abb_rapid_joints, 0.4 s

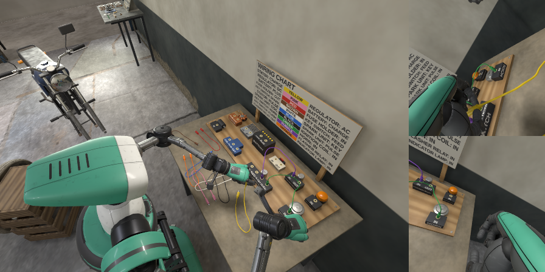R joints 78 72 -46 114 66 -88 52, 526 -319 222, 3 8 -100, 96 -26 0, 11, tips 18 28 107, 18 66 108, 7 44 74, -10 40 66, -21 40 59. L joints 78 32 -74 109 34 -54 31, 559 -57 113, 41 -10 -91, -60 72 -35, 0, tips 17 -37 105, 20 -57 108, 6 -45 63, -10 -42 56, -22 -42 51. Torso joints 205. Base. Camera 210 -459 984, 26 64 -72, 89 -45 -8
T_ROB_R: MoveAbsJ [78.4,72.0,-45.9,113.9,66.4,-87.7,51.7], vmax, fine, tool0;
T_ROB_R: g_MoveTo 11.2;
T_ROB_R: Set_thumb [17.6,28.4,106.7];
T_ROB_R: Set_index [17.6,65.7,108.0];
T_ROB_R: Set_middle [6.6,43.5,73.9];
T_ROB_R: Set_ring [-9.6,39.9,65.7];
T_ROB_R: Set_little [-21.0,39.6,59.1];
T_ROB_L: MoveAbsJ [77.9,31.6,-73.7,109.1,34.1,-53.9,30.7], vmax, fine, tool0;
T_ROB_L: g_MoveTo 0.0;
T_ROB_L: Set_thumb [17.5,-36.7,105.2];
T_ROB_L: Set_index [19.5,-56.8,107.6];
T_ROB_L: Set_middle [6.4,-45.2,62.8];
T_ROB_L: Set_ring [-10.0,-42.2,56.1];
T_ROB_L: Set_little [-21.8,-41.6,50.8];
Set_torso [205.0];
Set_base [0.0,0.0,0.0];

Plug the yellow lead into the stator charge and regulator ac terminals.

T_ROB_R: g_MoveTo 10.9;
T_ROB_R: Set_thumb [17.6,28.3,106.7];
T_ROB_R: Set_index [17.5,65.2,108.2];
T_ROB_R: Set_middle [6.6,43.5,74.0];
T_ROB_R: Set_ring [-9.7,39.8,65.7];
T_ROB_R: Set_little [-20.8,39.6,59.1];
T_ROB_L: MoveAbsJ [73.9,41.7,-68.1,121.4,14.2,-41.6,33.8], vmax, fine, tool0;
T_ROB_L: Set_thumb [19.9,-52.5,96.3];
T_ROB_L: Set_index [21.6,-40.6,96.7];
T_ROB_L: Set_middle [6.5,-44.5,62.4];
T_ROB_L: Set_ring [-10.4,-41.7,56.6];
T_ROB_L: Set_little [-21.3,-41.2,51.1];
